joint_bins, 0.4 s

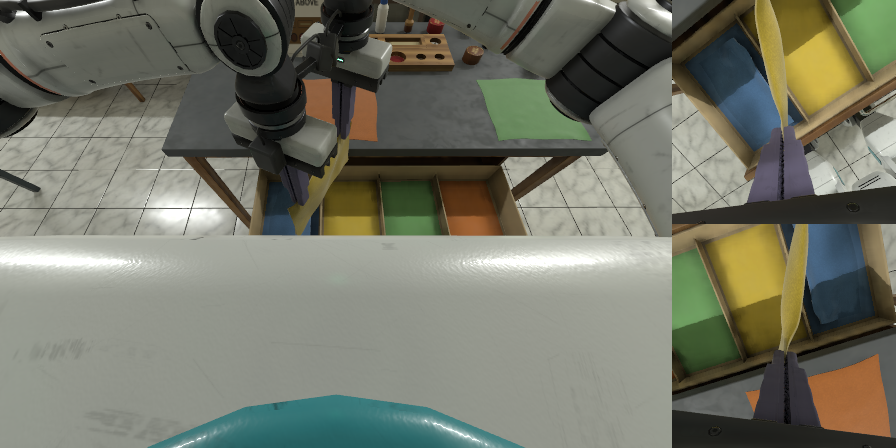R joints 87 10 -79 75 84 -98 -89, 503 -13 909, 0 1 -100, 44 90 1, 2. L joints 86 27 -80 119 91 -99 66, 342 66 910, -1 0 -100, -44 -90 0, 2. Torso joints 315. Base. Head 0 66. Camera 130 0 1260, 41 0 -91, 0 -100 0

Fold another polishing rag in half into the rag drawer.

121 118 122 121 122 136 87 3 119 115 118 130 114 134 185 3 128 128 128 128 128 128
